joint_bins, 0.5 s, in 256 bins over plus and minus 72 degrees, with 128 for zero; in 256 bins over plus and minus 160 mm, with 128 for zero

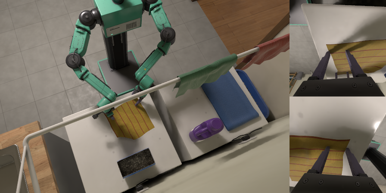R joints 69 42 -78 72 80 -81 -69, 551 -269 865, -1 7 -100, -99 -13 0, 54. L joints 84 8 -106 73 97 -51 -22, 521 -89 866, 4 -37 -93, 99 12 0, 52. Torso joints 787. Camera 948 -281 2245, -29 18 -94, 40 92 6

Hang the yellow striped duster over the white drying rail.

128 127 128 126 128 129 127 172 127 127 128 126 128 128 127 176 128
